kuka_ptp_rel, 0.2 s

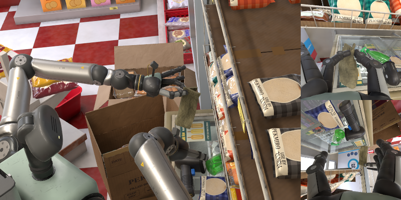R joints -12 115 68 141 -73 27 61, 413 -217 1008, 57 23 -79, -38 93 0, 122, tips 0 -71 145, 23 69 147, 0 69 147, -23 69 147. L joints 123 44 -121 109 1 -2 -159, 658 -5 1012, 57 -80 -20, -81 -58 1, 3, tips 0 14 147, 23 -105 127, 0 -7 144, -23 -104 128. Torso joints 477. Camera -379 -1018 2109, 52 60 -61, 69 -71 -11

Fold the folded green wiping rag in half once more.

R: GRIP(121.8)
L: PTP_REL {A1 -5.03, A2 0.40, A3 0.48, A4 1.35, A5 8.17, A6 -5.61, A7 -5.06}
L: GRIP(0.0)
